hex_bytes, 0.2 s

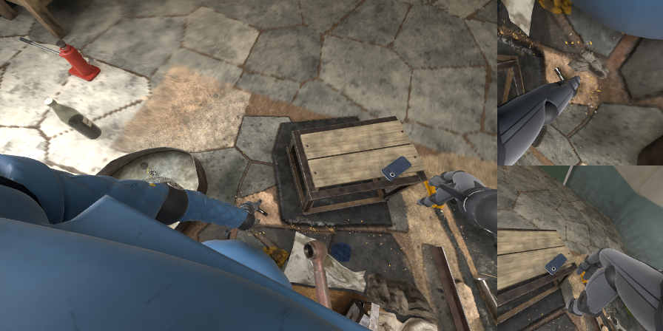R 474 515 119, 0 100 0, 76 0 65, 50, tips 17 13 124, 27 80 125, 6 80 124, -13 41 66. L -47 877 172, -49 58 65, -70 -71 10, 28, tips 58 -103 74, 33 -143 96, 6 -152 103, -22 -144 97. Camera 964, 0 93 36, 100 0 0

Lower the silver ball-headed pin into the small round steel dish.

8008008008008008007A2800800800800800800800800800800800800800800800800800800B518008008007FE7FD7F08007E97EA800800800
